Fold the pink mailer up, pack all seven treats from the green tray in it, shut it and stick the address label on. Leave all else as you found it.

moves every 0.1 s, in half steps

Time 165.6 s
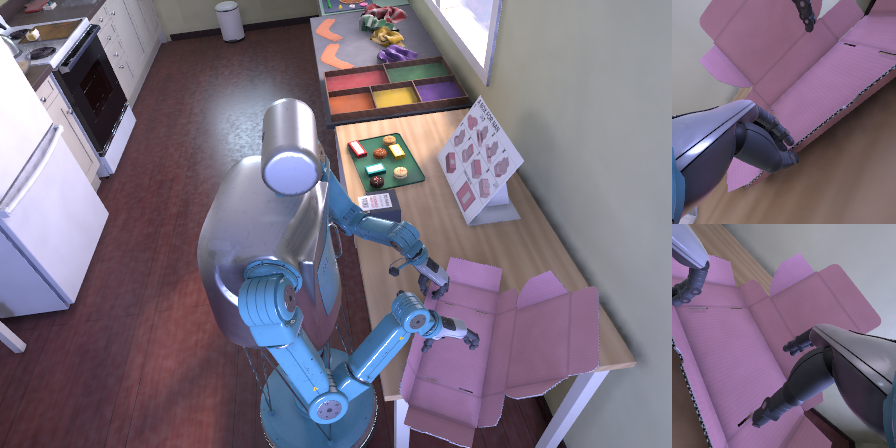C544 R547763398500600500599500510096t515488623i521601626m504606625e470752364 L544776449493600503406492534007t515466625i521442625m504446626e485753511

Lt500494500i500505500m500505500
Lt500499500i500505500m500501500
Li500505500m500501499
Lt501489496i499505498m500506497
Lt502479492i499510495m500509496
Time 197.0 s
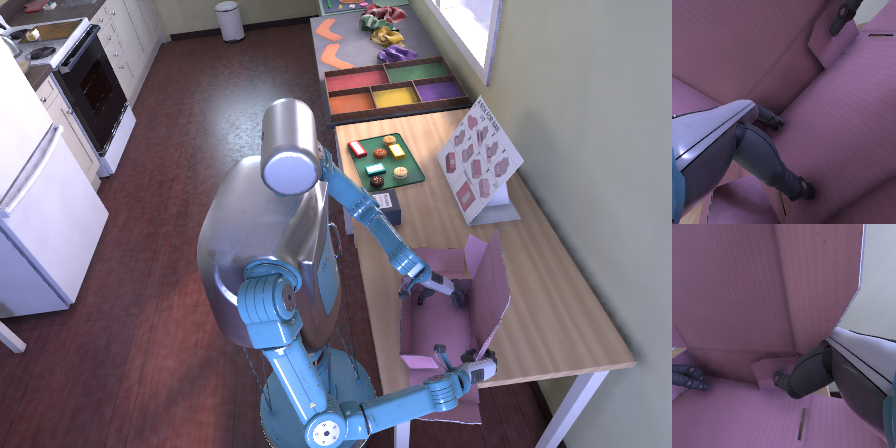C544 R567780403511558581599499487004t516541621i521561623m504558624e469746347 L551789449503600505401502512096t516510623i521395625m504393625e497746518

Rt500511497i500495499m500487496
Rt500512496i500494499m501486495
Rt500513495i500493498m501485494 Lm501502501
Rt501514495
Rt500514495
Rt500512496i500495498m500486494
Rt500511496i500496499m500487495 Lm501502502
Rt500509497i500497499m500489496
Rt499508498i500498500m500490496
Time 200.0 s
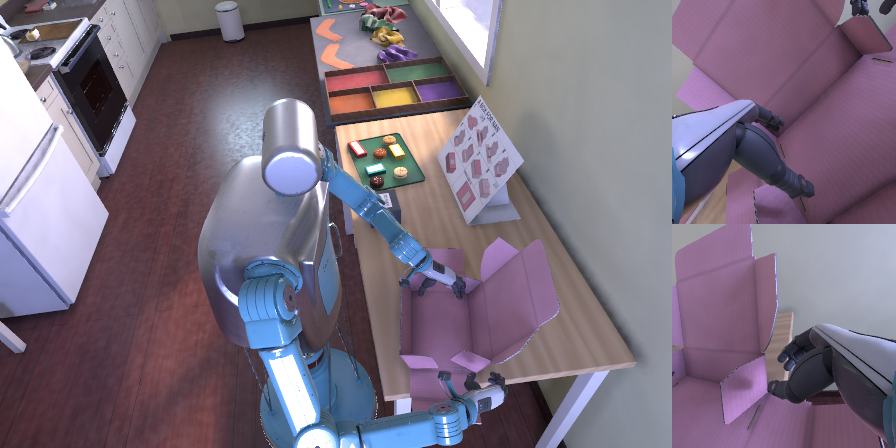C544 R566775381511560579599500487038t515523624i521578625m504573626e466740337 L550774448500600505401500513096t516509624i521395625m506395626e501743517

R472450447480500502500t501479501i500521501m500518500 L463426454501504506500t499504500
R470446446477500504500t501480500i500520500m500519500 L459432447501506506500m499499499
R465454448471500505500t500480499i500515499m500519499 L436452455502510502500t500501500
R461470452459500504500t500482499i500509499m500519500 L399490467502516496500
R463502436457498505500t500487498i500506498 L403512482503516494500
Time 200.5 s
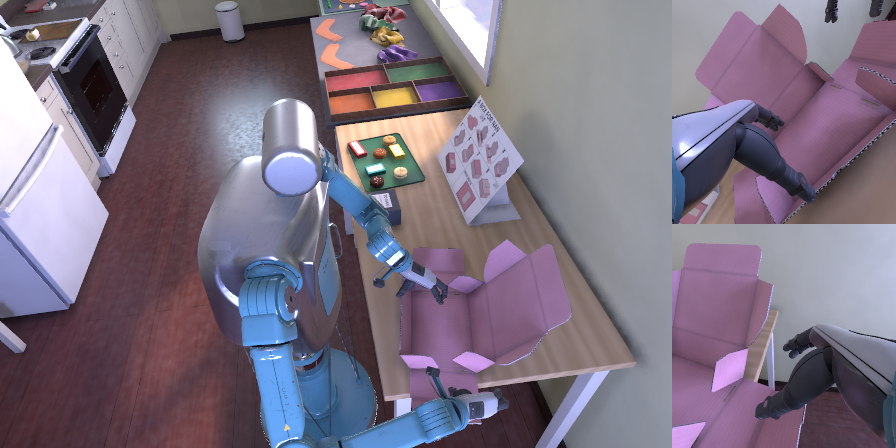C544 R557765368509578562599499487091t515495624i521602625m504599626e459728322 L534763437500600506402498521096t515512623i521395625m504394625e503744506

R474540405463498504500m500507500 L449510492
R490550410475500503500
R497530453i500503499
R499506490t500499500 L502500502500500500500
hold
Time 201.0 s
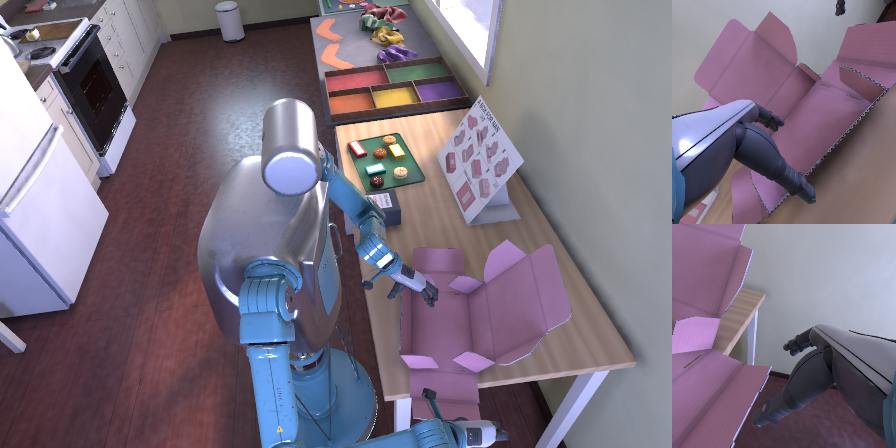C544 R553773352507589546599499487096t515488623i521604625m504606626e455723318 L528764437501600507403500524096t515512623i521395625m504394625e500746506

hold
hold
hold
hold
R498500502
hold
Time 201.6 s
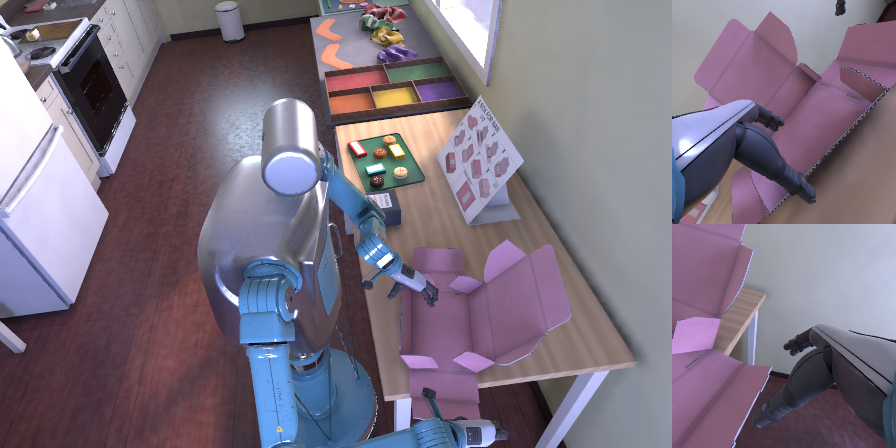C544 R553773352507589546599499487096t515487623i521605625m504606626e455723318 L528764437501600507403500524096t515512623i521395625m504394625e500746506

R500500500
hold
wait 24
Re497520512
Re493538525 Le506496501
Re492546533
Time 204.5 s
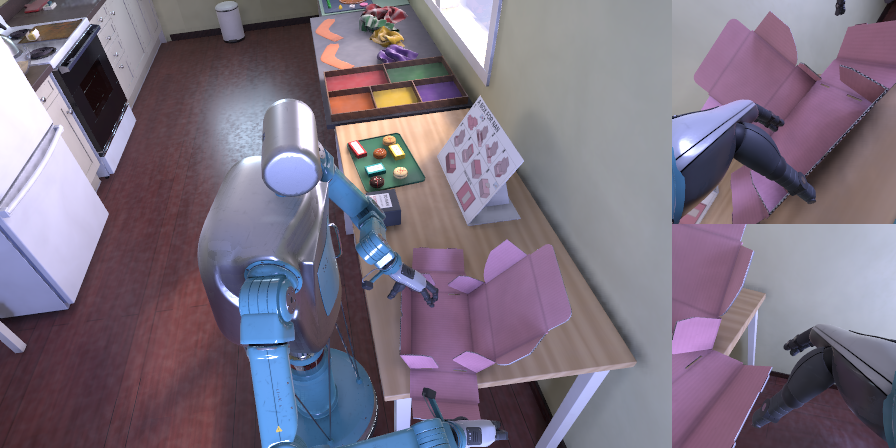C544 R553772352507588546599499487096t515487623i521605625m504606626e455727320 L528764437501600507403500524096t515512623i521395625m504394625e501746506

Re494544538 L500500500
Re497538532
hold
hold
hold
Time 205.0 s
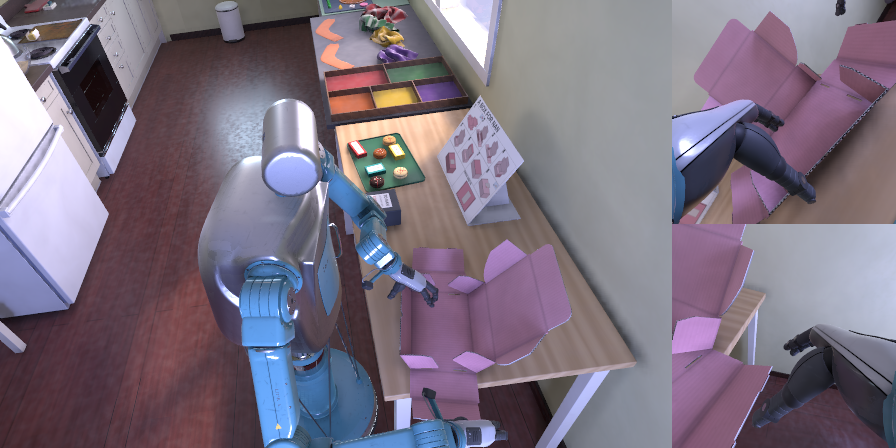C544 R553773352507589546599499487096t515487623i521605625m504606626e454734326 L528764437501600507403500524096t515512623i521395625m504394625e501745506

hold
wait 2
R502498500 L501530494502498504500
R506502501500498500500 L502558486503496510500
R504524498500498498500 L500568484503494512500
R501546494500500496500 L498564484501494510500
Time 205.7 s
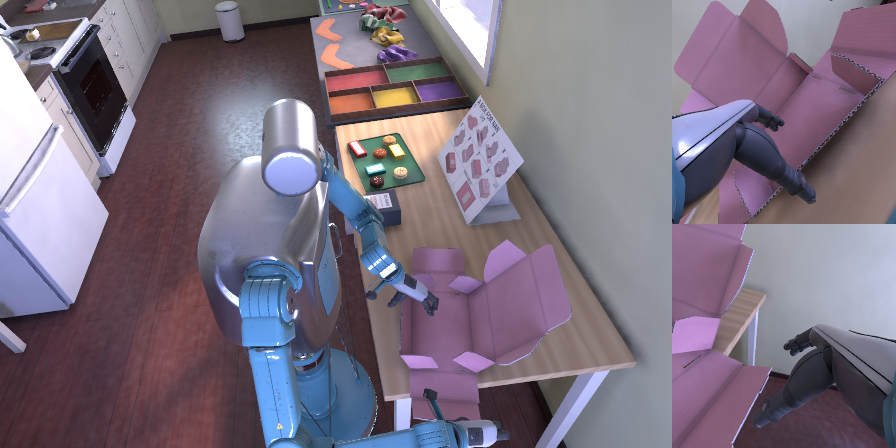C544 R554774352507588546599499488096t515487623i521605625m504606626e455734327 L528774434495599509403493521096t515512623i521395625m504394625e498747505

R498556496499500494500 L500560486
R500556500503500494500 L503554488500500502500e492502499
R501542510519500496500 L505542492
R502526522537498496500 L502530496
R502516534543498491500 L498524498
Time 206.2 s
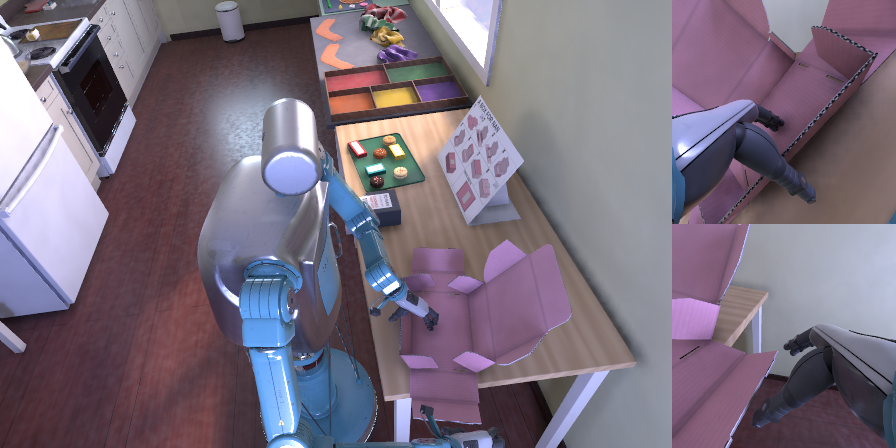C544 R554786354510581558599496488096t515487623i521605625m504606626e454739332 L528787432492599509403490520096t515512623i521395625m504394625e496749504

R503514545546498487500 L500522498t500496501i500503501m500503500
R505514547545498491500 L506522499t500494502i500505501m500506501
R507510547543498495500 L514522500t501491502i500508501m500509501
R512504538526498497500 L518520498t501499500i500510500m501513501
R515500528510496499500 L516522498m501512501
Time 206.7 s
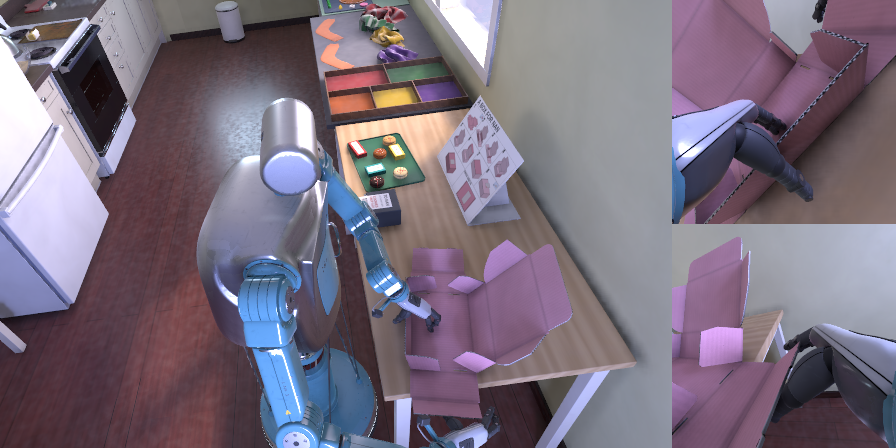C544 R556787367515554583599492488096t515487623i521605625m504606626e458747343 L531787431495600507402493521090t513509623i521405627m504404625e496748504

R520492518501494506500 L510524499m500505500
R525482515501492512500 Lt502499501i500505499m500504500
R524476517500488516500t503502501 Lt502486504i500500501
R522472522500484520500 Lt502481504i501503502m500504500
R522472535501480530500t504504502 Lt502486503i501500501m500501500
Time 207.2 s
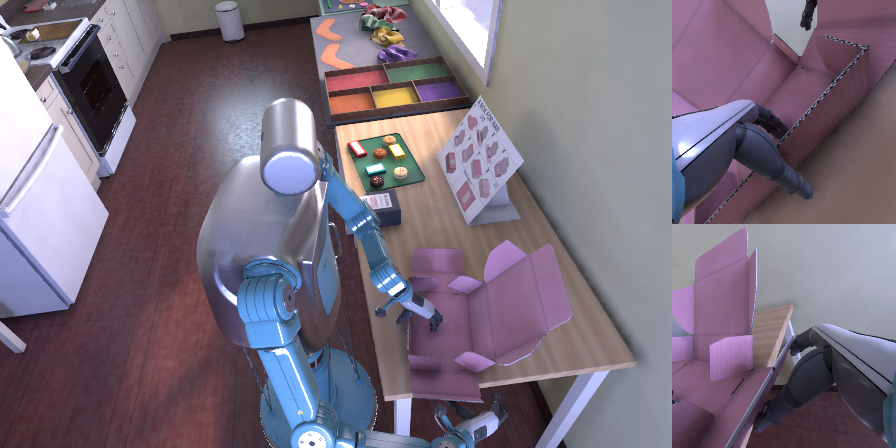C544 R560783372503554584600501496096t513485622i521605625m504606626e467743341 L532787430494600506402493521082t513508624i520410626m504412625e496748504

R526476543500476540500 Lt502489501i501503500m500503500
R530474554495476544500t505506502
R530472562493478546500t505506502
R523472565488476541500 Lt501495500i501504500m500503500
R514476560484478535500t503505502
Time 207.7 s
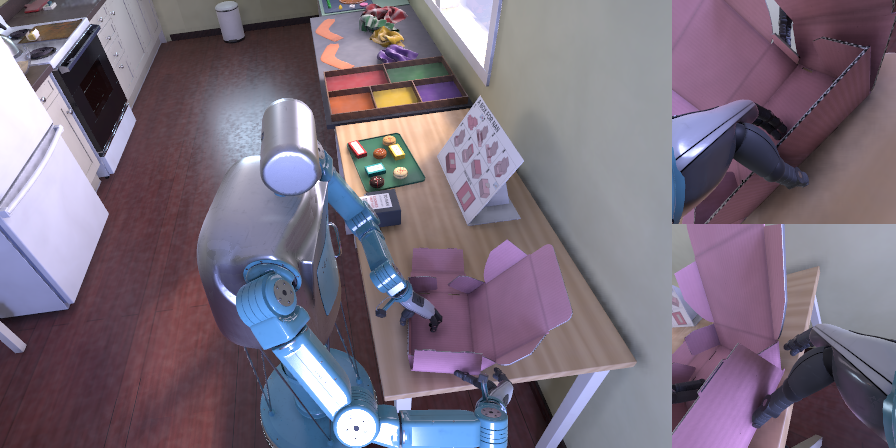C544 R565775387462550578590540519096t516488623i521605625m504606626e491733345 L532787430495600506402493521067t514495626i520410626m504416625e496748504

R493482546490500521500 Lt501495500i501505500m500503500
R468486533495526506500t502502501 Lt501497500
R461490524498538498500t501500500 Lt501500500i501503500
R471496523499542494500t500499500 Lt501499500i501505500m500502500
R484502520497542490500t499499500
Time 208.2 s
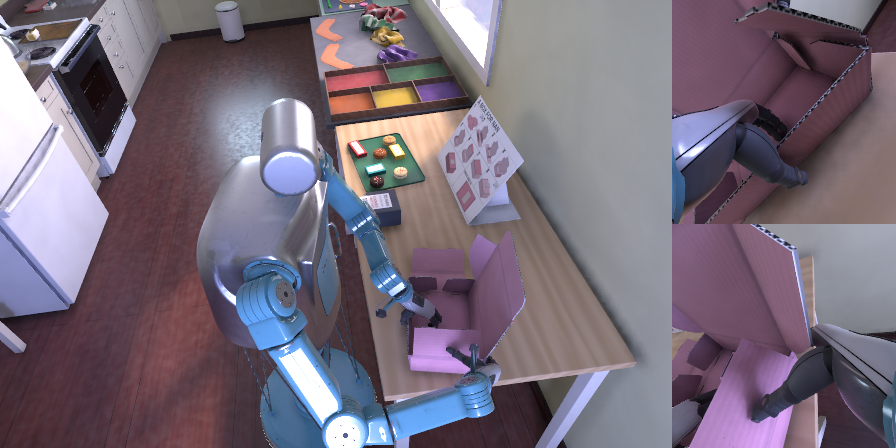C544 R560771396474552582588547498096t518491624i521606624m504606626e480737340 L533788430494600506402493521065t514494625i520410625m504419625e497748504

R488506519496538483500t499498499
R490510517494528477500 Lt501497500m500502500
R490514515489518473500t499498500 Li501506501
R493514511488510477500 Lt501497500
Rt497500500 Lt501496500i501508501m500502500
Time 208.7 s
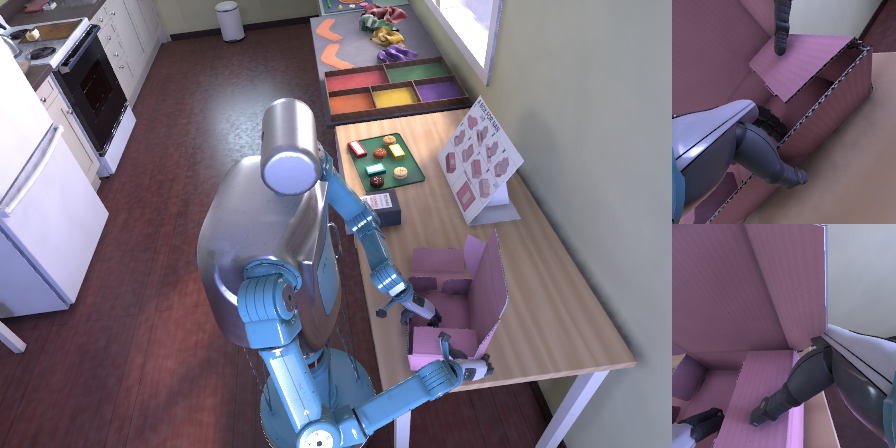C544 R558773399504559580593528475096t518487623i521606624m504606626e466743340 L533788430494600506402493521062t514493625i520411625m504421625e497748504

Li501508500
Rt496501500 Lt501498500i501507500
Rt495501500 Lt501500500
Ri500499501 L494522503i501506500
Rt495501500 L489494505t501502500i501503501m500497500
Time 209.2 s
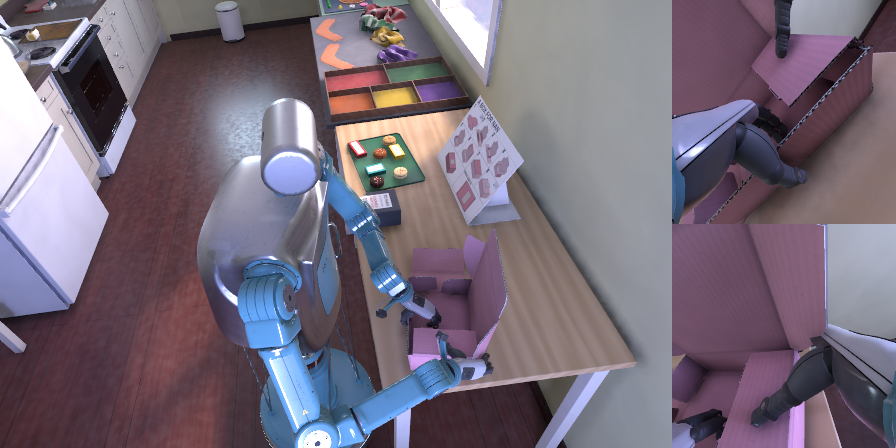C544 R558773400505559580593527474096t517487623i521606624m504606626e465743340 L533788430494600506402493521061t514493625i520411625m504423625e497748504

L485450508t501510500i501494501m500486501
Rt495501500 L501412494487494493500t500517499i500486501m500475501e516490498
L523408474462484480500t500518498i500484499m500475500
L530438449448486474500i500489498
L522472422446496476500i500494498
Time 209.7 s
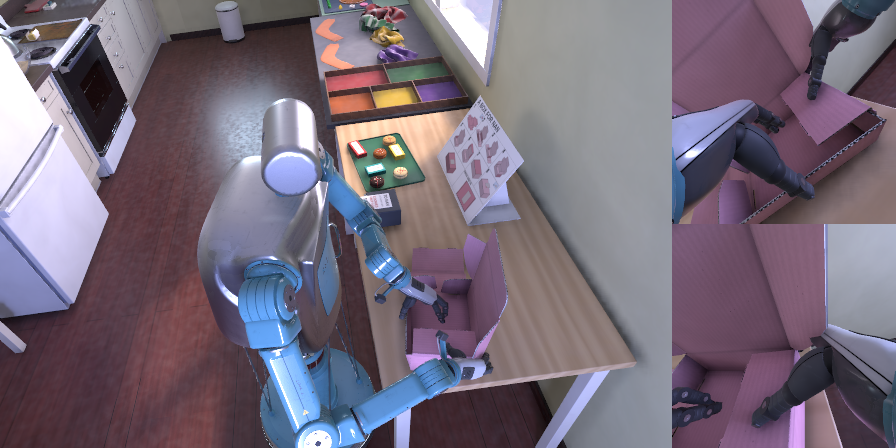C544 R558773400504559580593528475096t516488623i521605624m504606626e465743340 L535771425505599485401507513096t515511623i521398625m504396626e497748504

Rt495501500 L512504429462502482500
L504528460
R503504492499486508500 L502536486494500497500t501498501e492504503
R510500483502466520500 L499534494
R513496473498446514500t501500500 L500532498t501497501m501499500
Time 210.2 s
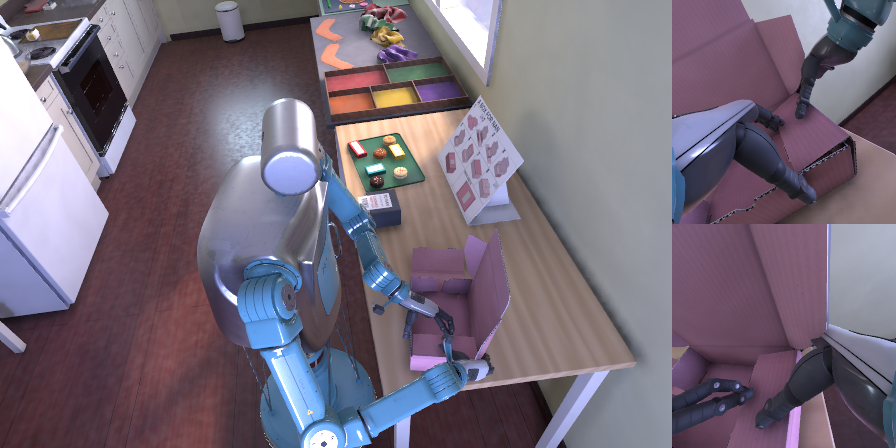C544 R558773399491559580593535486096t511488623i521606624m504606626e471740338 L537775414512594468402517512096t515514622i522395624m504394626e493750503

R510494467494436495500t504500500 L500528496
R499504474499450474500t504499500 L498520496
R489518487511480455500 L499514494i499499500
R486524498513504455500 L501512494
R487518507507514469500 L500512496
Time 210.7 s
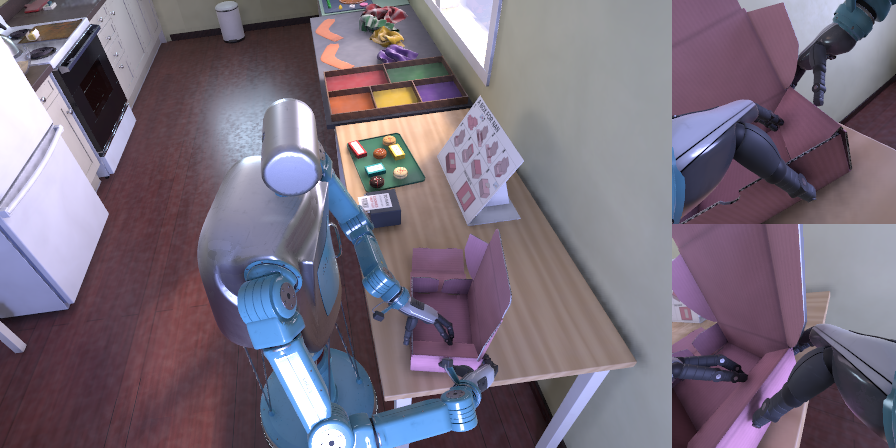C544 R557776393482562576598510515096t515487623i521606624m504606626e472739338 L536780412512594467402517512096t516512623i521393624m505393626e491751502

R493510509502512484500 L500512496m499500500
R495506506501506494500 L501512494t499499500
L499514488500500504500
L496518481501500506500
L492520477503500508500i501501501
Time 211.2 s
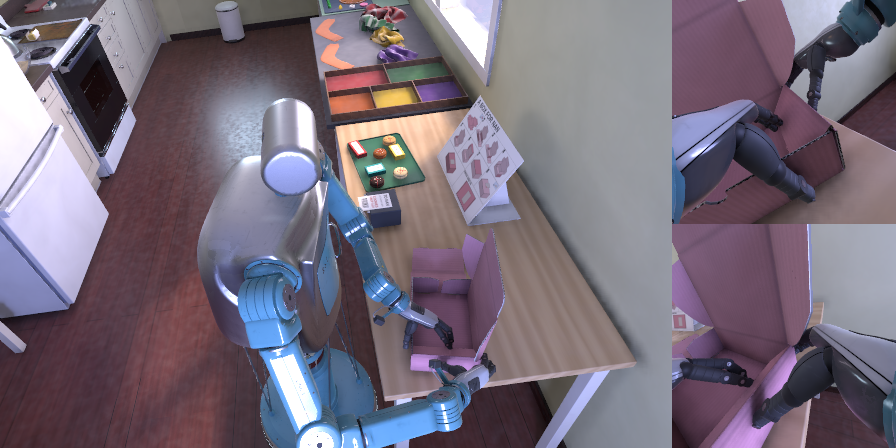C544 R557777394491562578599503510096t515487623i521607624m504606626e467741339 L536783410511594467402515512096t515512623i520393623m504393626e491751500

R500502502t501501501 L491518471503500510500t501499500
L489514469501500510500
L490510467501500510500t501498500i502503502
Ri500498500 L485512470500502514500e507494471
R500502504500502500500t503503502 L483520474502502518500t501497500i504505502
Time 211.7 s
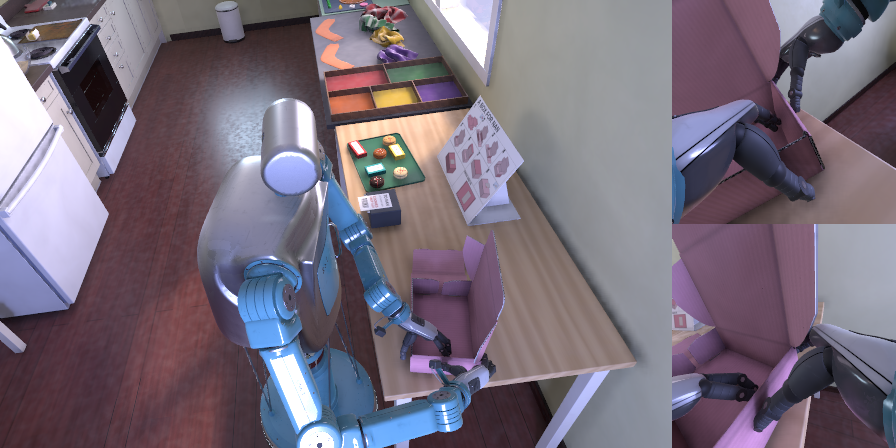C544 R556777394490562578599503511096t513485621i521605624m504606626e467741338 L533786403503595468401507511096t515510623i519390622m504393626e491751492

Rt504505502 L482524484504504521500t501496501i504508503
Rt505506503i500501501 L481522490504504523500i504510504
L485518494502504518500i505512505
Rt506507503 L487520495i505513505
Rt507508503 Li505515505m500505501
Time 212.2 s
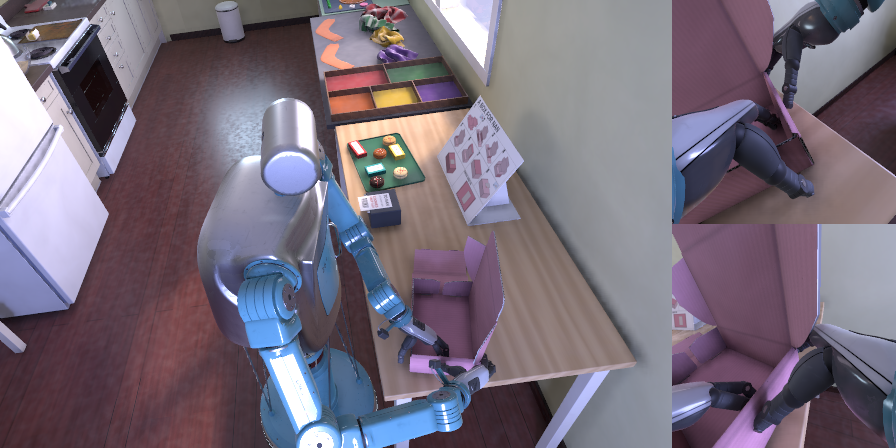C544 R556777394490562578599503511096t512485622i521606624m504606626e467741338 L531787402494595470400497509096t516507623i519389622m505390624e491750490

Li506515505
Rt507509503 Li506514505m499506502
Rt508509503 Li506513504
Li506513504m498507503
Rt508510503 Lm498508503
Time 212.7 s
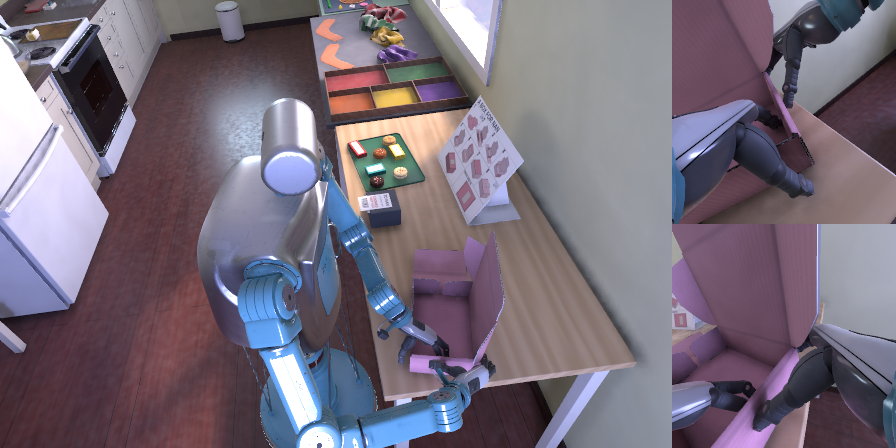C544 R556777394490562577599503511096t513485622i521606624m504606626e467741338 L531787402495595470400497509096t516507624i520394624m505390624e491750490

Li506512503m498508503
Rt509511504 Li507512503m498509503
Li507511503
Lm497510503
Rt509512504
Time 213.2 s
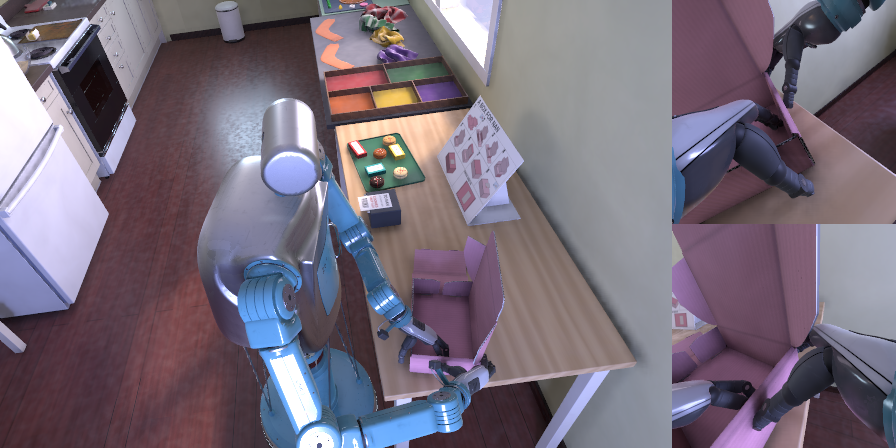C544 R556777394490562577599503511096t514486622i521606624m504606626e467741338 L531787402495595470400498509096t516507624i520396624m505391625e491750490

Rt510512504i500498500 Lt499500500i507510502m497511503
Ri500497501
Rt510512504i499496501 Lm496511503
Rt510513504i499496501 Li507511503m496512503
Ri499495501 Li507513503
Ri500494502 Li507514504m496513503
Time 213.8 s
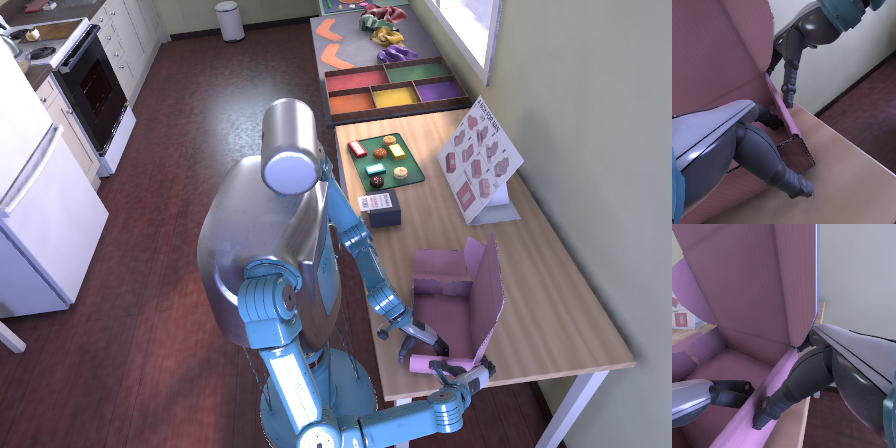C544 R556777394490563577599503511096t514486622i521602625m504606626e467741338 L531787402495595470400498509096t515507623i521397625m505392625e491750490

Ri500493502 Li507514503
Rt510514504i500492502 Lt500499500
Lm496513502
Rt510515504i500492502
Ri500492502 Lm495513502
Rt510516504
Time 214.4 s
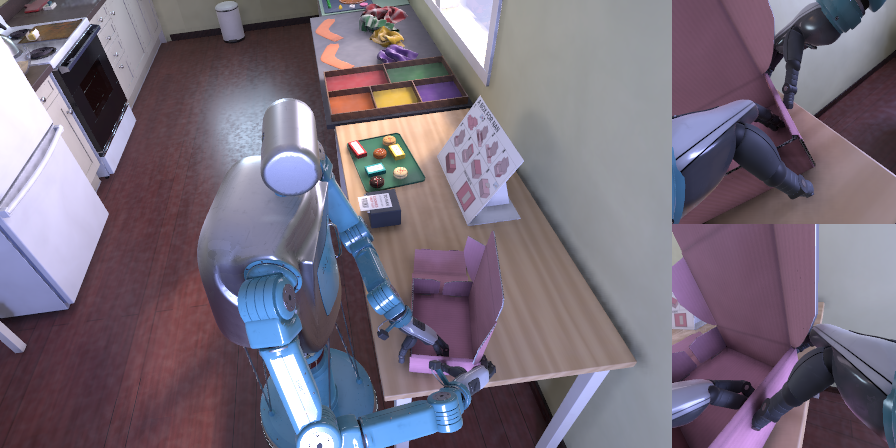C544 R556777394490563577599502511096t515485622i521601625m504606626e467741338 L531787402496595470400498509096t515507623i521400625m505393625e491750490

Ri500491502 Lt501500500
Rt510517504i500491502
Rt510518504i500490502
Lm495513502
Rt510519505
hold
Ri499490502 Lm495514502
Rt511520505
Lt500499500
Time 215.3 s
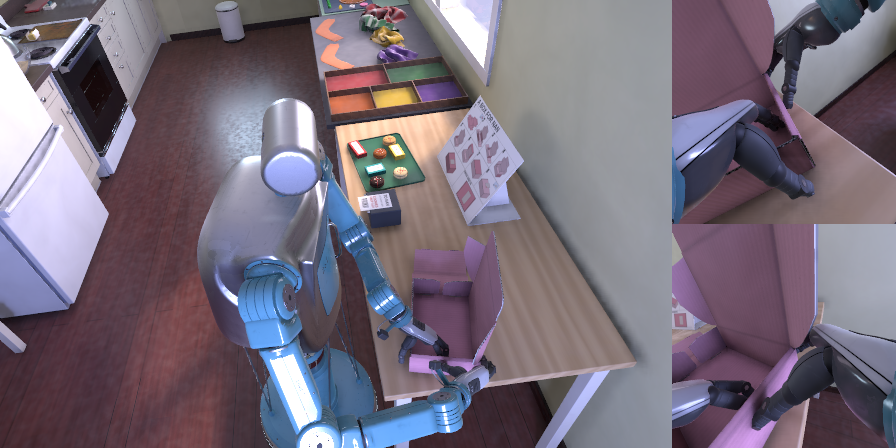C544 R556777394490563577599502511096t515486622i521600626m504606626e467741338 L531787402496595470400498509095t516506623i521400625m504393625e491750490

Rt511520505
Rt511521505
Lt499500500
Ri500490502
Rt511521505
Rt511522505 Li506511502
R503500506502504502500
R519496496503502512500
R534488484506502521500t511522505
R539480478510514519500t510519503
R530476479513528511500t508512502i500507499 Lm495515502
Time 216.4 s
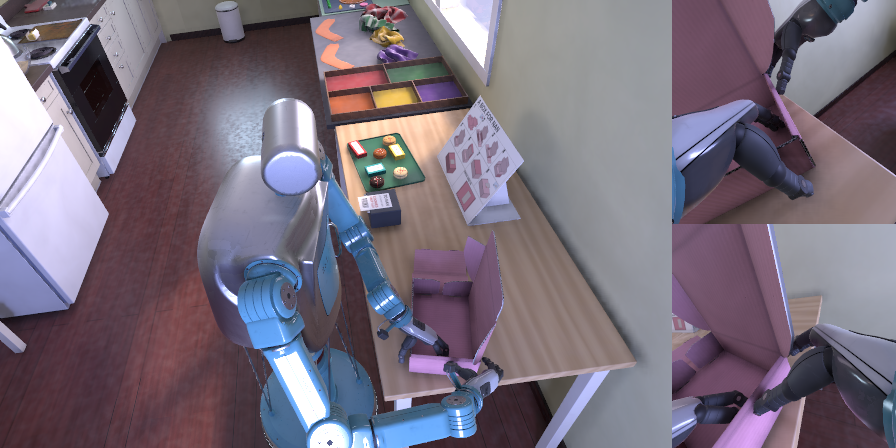C544 R561775391485558580599513509084t519499626i521590628m504606626e473739339 L531787402496595470400498510095t515507623i521400625m504393625e491750490

R526476479515536506500t506507501i501514498 Lt501500500
R522480482513538505500t503500500i501514497
R515492510509538509500t495488498
R509504543505536509500t492484497i500503499 Li505510502
R504520541502524504500t492485496
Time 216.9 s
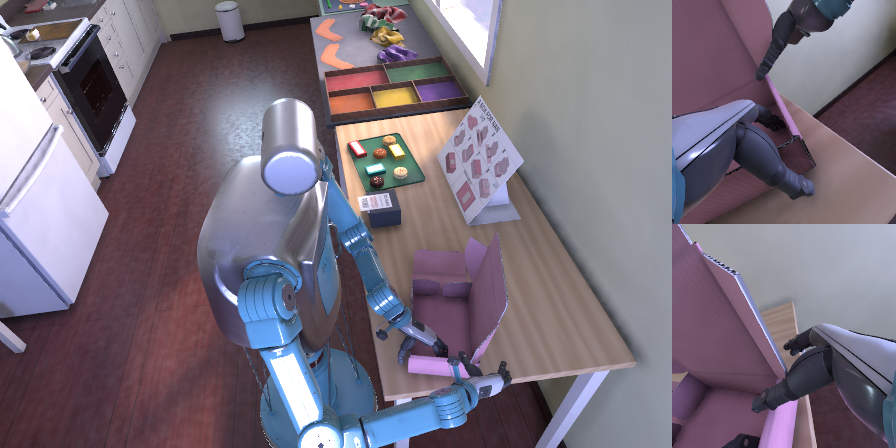C544 R566771392509550586596519479095t520496626i522605624m504606626e468741339 L531787401495595470401498510095t517507623i522401626m504394625e491750490

R502534518t494490497 Lt499500500
R502540502500502502500t496493498 L489520493m496514502
R500538498 L489522489m496513502e513494495
R498530498t496499499 L488522485e521490494
R498526498t492503501 L488522485i504509502e517490492
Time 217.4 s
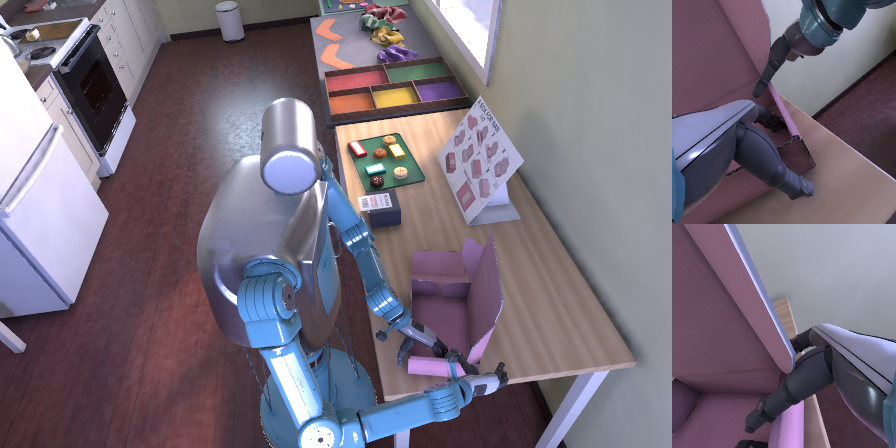C544 R567777394513549586594521474096t522480620i521605624m504606626e467744342 L531787400496595470400499510094t516507623i522403626m502394625e493749489

R500524496t489506502 L489522487t499499500e509494493
R500524496t488508503
R498530496t486510503 Li503507501m499512502
R498534496t484512503 Li503506501
R496538496t483513504 Lm500512503
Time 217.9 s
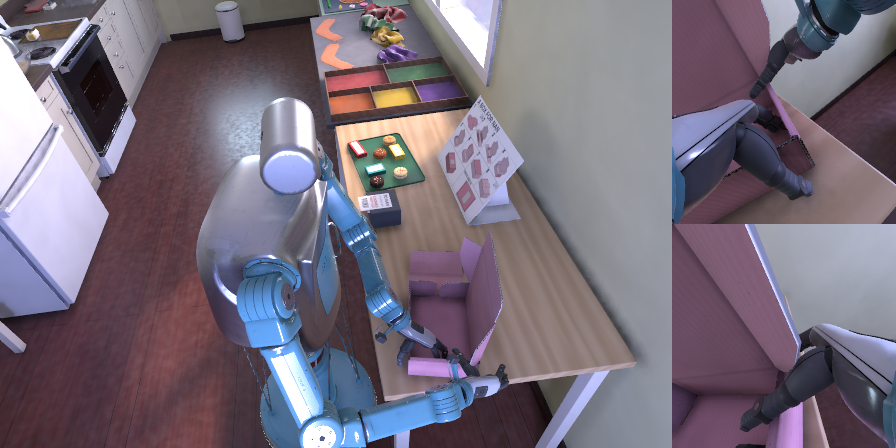C544 R568778394512549586594522474096t527480620i521605624m504606626e468744343 L530787400496595470400499510091t515506623i523406627m500394625e494748488

R494540495t481514504 Li501503501
R492540495t478516504 Li501502500m501513503
Rt474519505 Lt501500501i501500500
Rt472521505 Li500499500m502513503
R494534497t469522505 Li500499500
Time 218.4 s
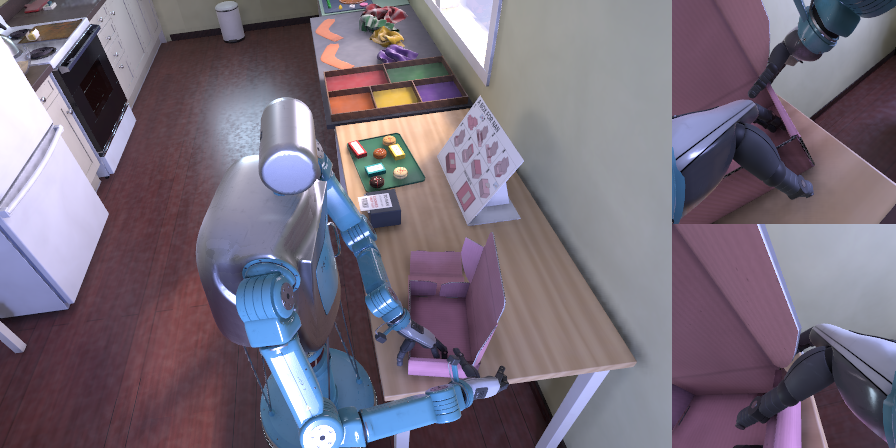C544 R567780393512549586593523473096t531480620i521605624m504606626e469744343 L530787400496595470401499510093t515507623i523406627m500393625e494748488

Rt469523505 Lt501499500i499498499m503514503
Rt468524505 Lt501500499i499498499
R494532497t469526505 Li499497499m504514503
R494522495t467527504 Lt501500500
R494514495t469528504 Lm504514503
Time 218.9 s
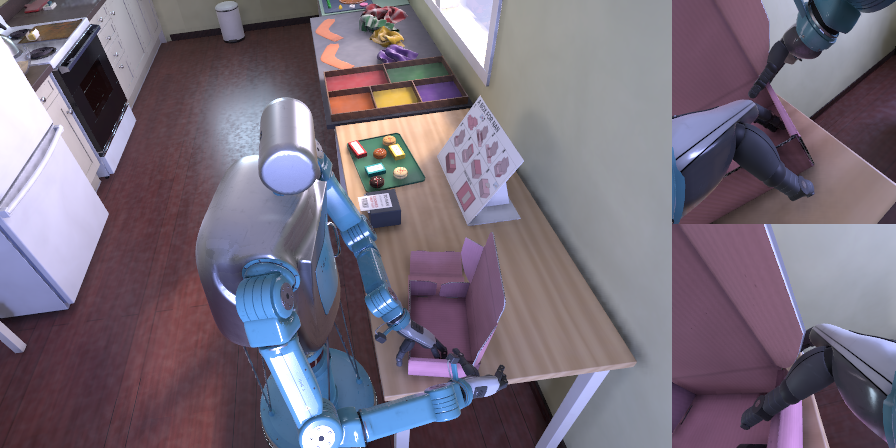C544 R567779394512549586593523473096t527482621i521605624m504606626e468743342 L530787400495595470401498510094t516507623i521404626m502393625e494748488

Rt468528502 L495522489t500499501i500494499m504514503e508496499
R499522492t471524500 L493522487i500492498e514492498
Rt473520499 L495522489t499499500i500493498e514492498
R499528492t475518499 L495522491i500495498e510494499
R501538490t476516498 Lt499500499i500497499m500511502
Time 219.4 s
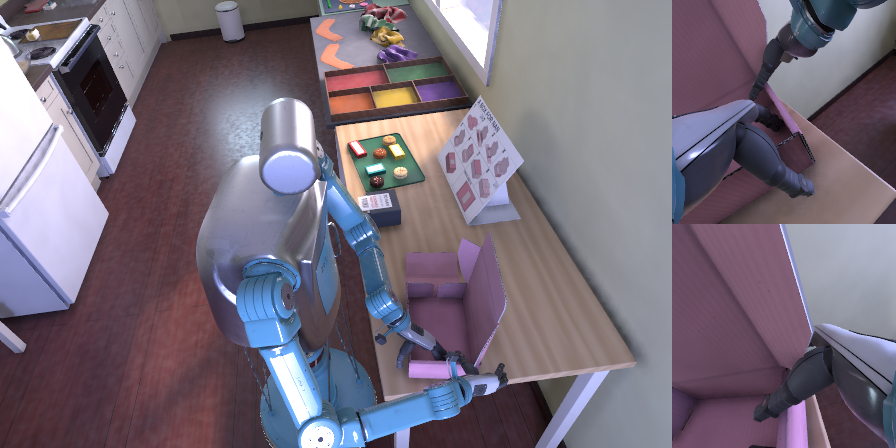C544 R567777394513550586594523473096t516492624i521605624m504606626e468744342 L530787398495595470401498510096t516507623i521396624m506396626e497747487

R501546488 Lt499500500m500510502
R499552488t477517499
R497556490t475518499 Lm499509502
R497560490t474520500
R506506497500500502500t472525502i500498501m500497500 L506504497500500500500m499509502
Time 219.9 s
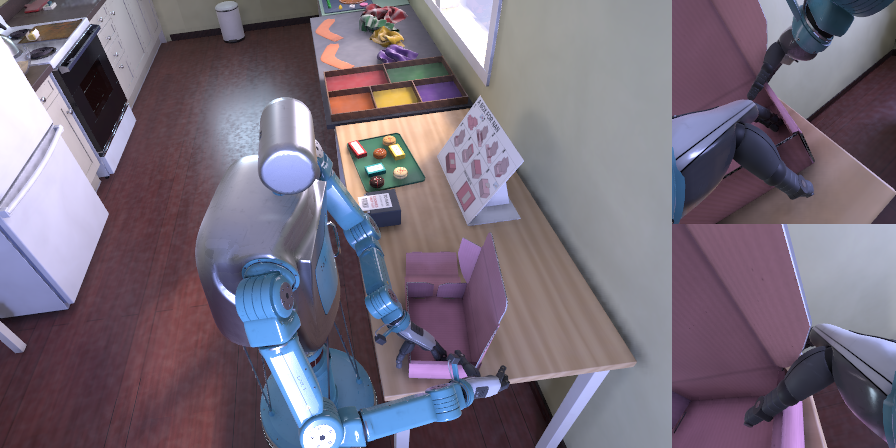C544 R568779393513551585594522473096t526483621i521605624m504606626e469743343 L529787398495595470401498511096t515507623i521394624m505395626e497747487

R504502496t469528503 Li500501501m499509502
Rt476527502 Lm499506501
R498520498t484521501 Lt500504500m498501500
Rt486519500 L502506500t500505500m498499500
R500524496501496494500t487516500 L504506498502500504500t500505499m498497499
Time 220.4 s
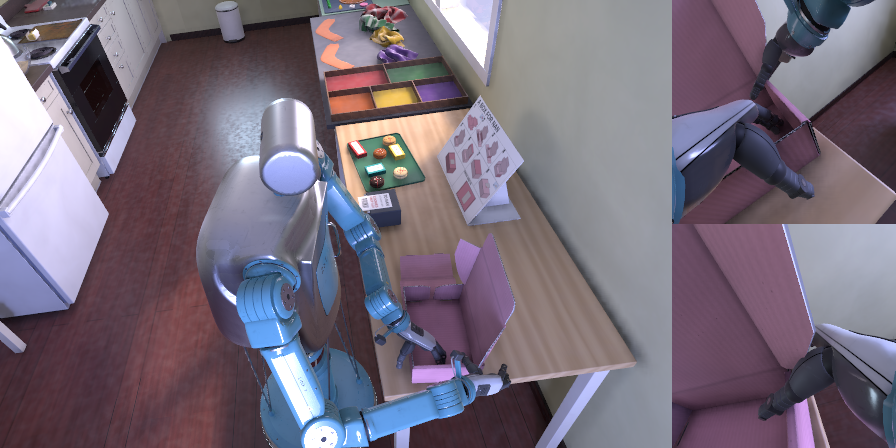C544 R569776393514550585592525471092t511497625i521604625m504604625e469743342 L530787398496595469401499511096t515510623i521395624m505401627e497747487

Rt487513499 Lm498496499
Rt488509499 Lt500501500m498495499
Rt489507499 Lm498494499
Rt490505499 Lm499494499
Rt490504499 Lm499494499
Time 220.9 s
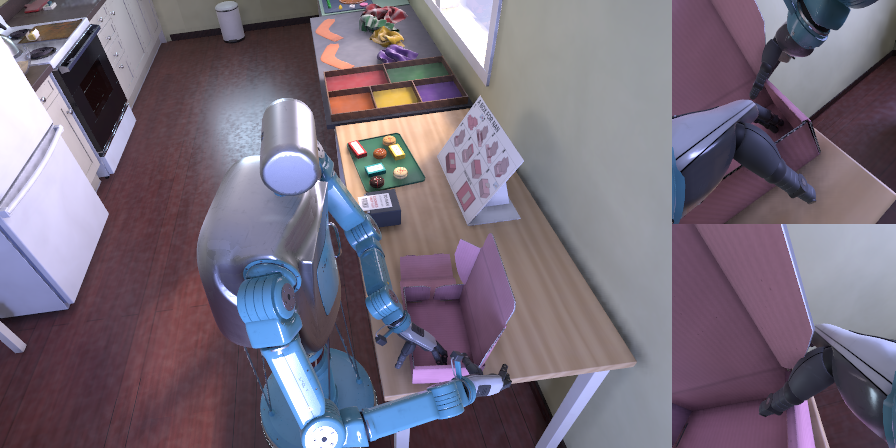C544 R569777393514550586593524471089t512499625i521604625m504604625e469743342 L530787397495595470401498511096t515512623i521395624m503396626e497747487

Rt490503499
Rt490503499 Lm500496500
Rt491502499
Rt491502499 L502504500
Rt491502499
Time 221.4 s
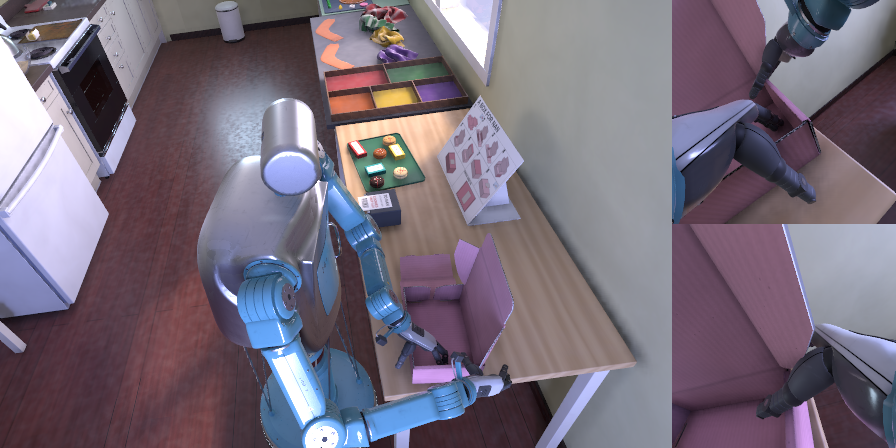C544 R569777393514550586593524471093t514496625i521604625m504604625e469743342 L530787398495595470401498510096t515512623i521395624m504392625e497747487

Rt491502499
Lm500499500
Rt490502499
Rt490501499 Lm500499500
Lm500500499
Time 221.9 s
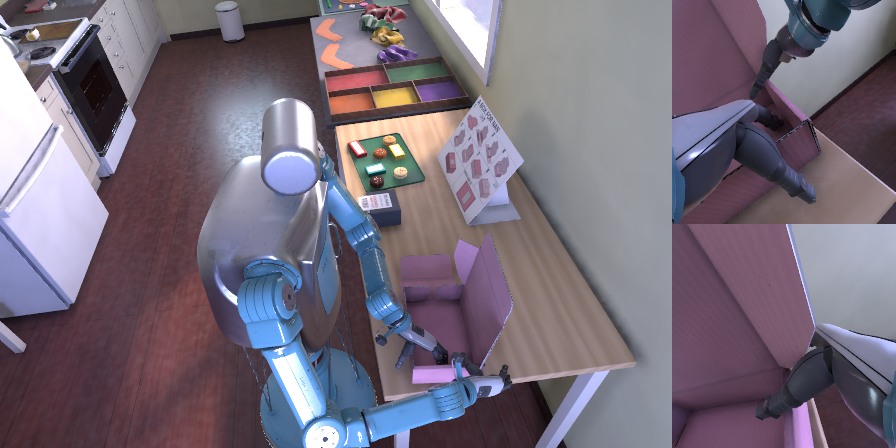C544 R569777393514550586593524471094t515495624i521604625m504604625e470743342 L530787398495595470401498510096t515512623i521395624m504392625e497747487

Rt491502499i500499501m500499500 Lm500501500
Rt491499498i500502499m500503500 L500504496499492506500e505494490
R496512500 L501502490501480510500e511488477
Rt492499498 L499504490501482510500e513488477
R498510500t492500499 L501506492m499502501e511490489
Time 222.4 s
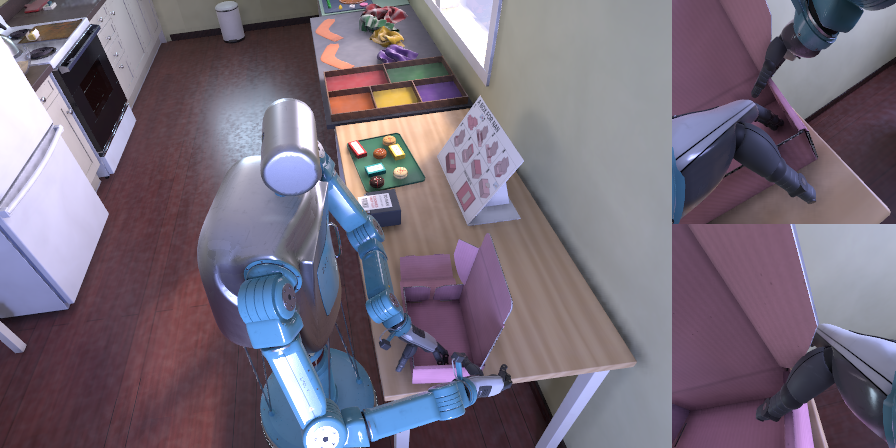C544 R570778393513550586593524472095t514494623i521601626m504606626e470743342 L530787396494595469400494500096t515512623i521395624m505391624e499745484

Rt493500500 L499508492e513490493
R496508500t494501500 L499508490m499503501e513490491
L500508484e511490487
Rt494501499 L500508482m501504502e512488485
Rt495500499 L500510482e512488485
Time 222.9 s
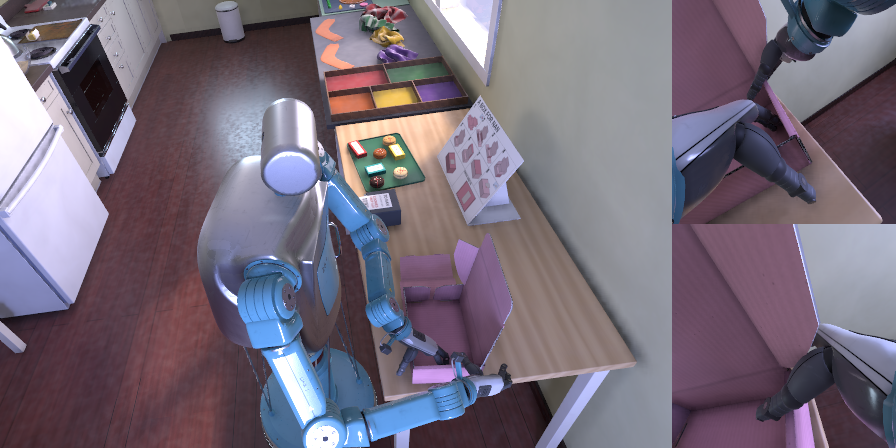C544 R570777393514550586593523472095t513494624i521601626m504606626e470743342 L530787393495595470400495499096t515512623i520395624m503392625e502742481

L500510482e509488487
Li501499500m501504502e507492491
L499510492
Rt498500500 Lm500504501
Rt499500500 Li502499500m500505501
Rt500500499
L498510498
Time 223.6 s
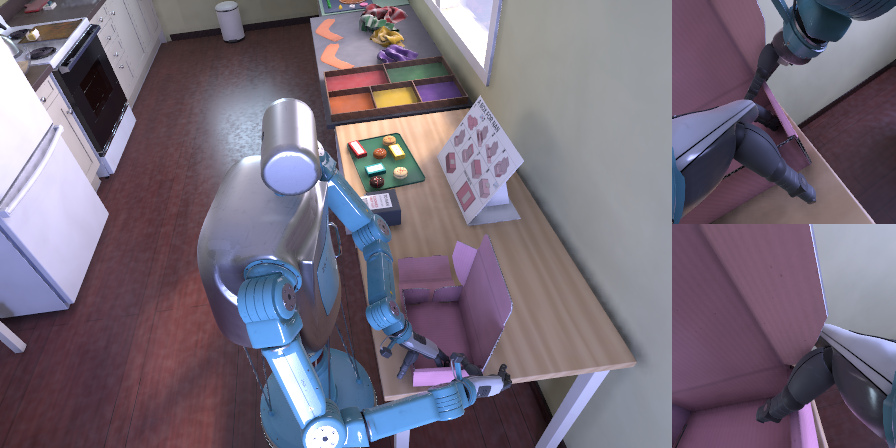C544 R569778393513550586593523472096t513493623i521601626m504606626e469743343 L531787391496595470400495499096t515512623i520395624m504393625e503740479

Rt500501500
Rt499501501 Li502499500
Rt500501501 Lm500505502
Rt500501500 Lm500506502
Rt500501500 Li502499500
hold
Lt499499500
Li503498499
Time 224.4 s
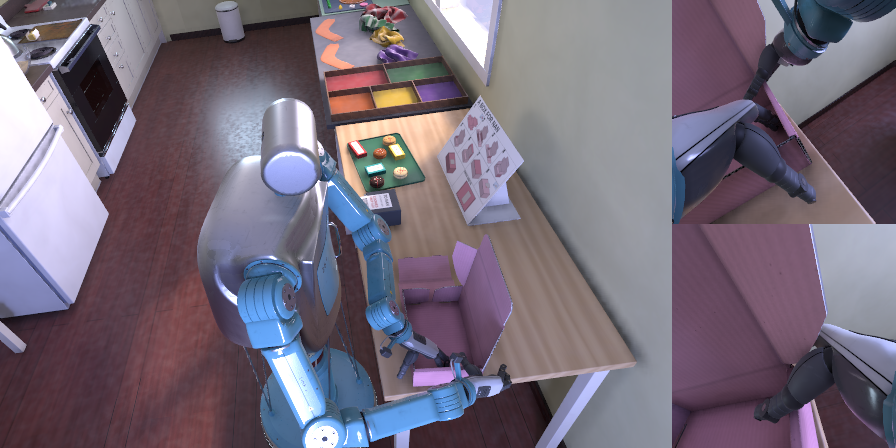C544 R569778393514550586593523472096t516493623i521601626m504606626e469743343 L531787392496595470400495499096t515512623i521395624m504393625e503740479

Lm500506501
hold
Lm499506501
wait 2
Lt501500500
Rt498500500
Lt501499500i502499500
Lt501500500i502501500
Lt500501500i502502500m498506502
Li502503501
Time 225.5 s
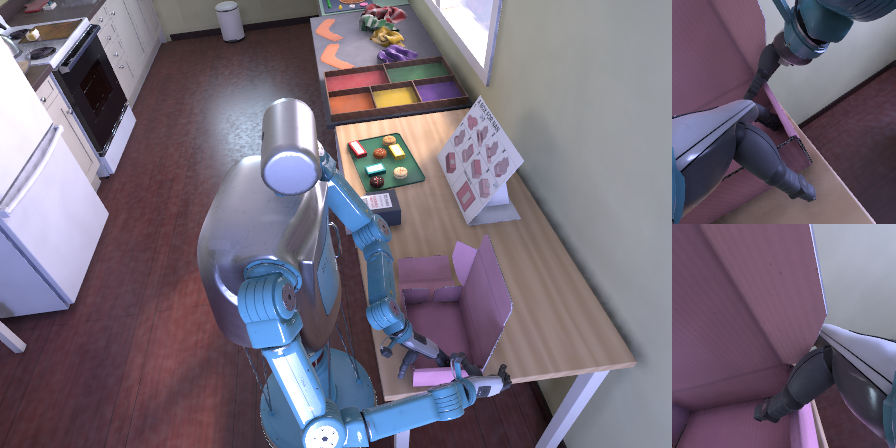C544 R569778393514550586593523472096t516493623i521601626m504606626e469743343 L531787392496595470400495499096t516512623i521395624m505394625e503740479

Li502505502m498506502
Li502507502
L496510496499502506500
Li502507502
Lt500498501i502507502
Li502508502
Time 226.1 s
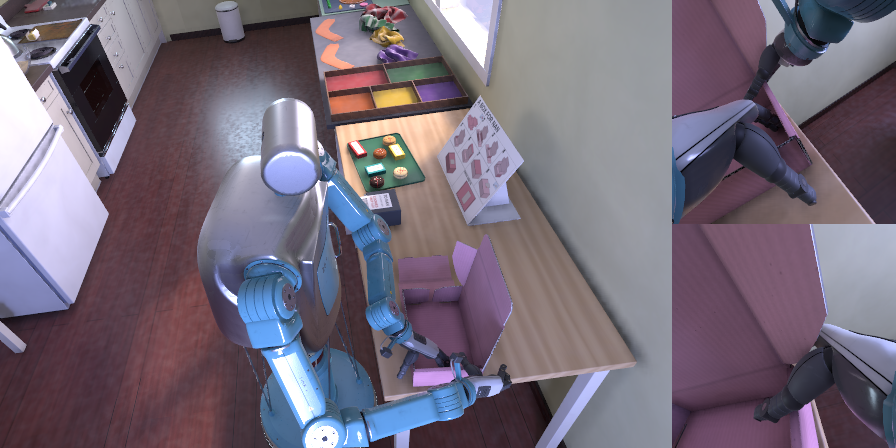C544 R569778393514550586593523472096t516493623i521601626m504606626e469743343 L531787391496595470400496499096t515514622i521398625m504394626e503740479

Lt500497501i502508502
L496510498i502508502m498506501
hold
Lt500497501
Li502507501
hold
Li503506501
Li503505502m497506501
Li503506502
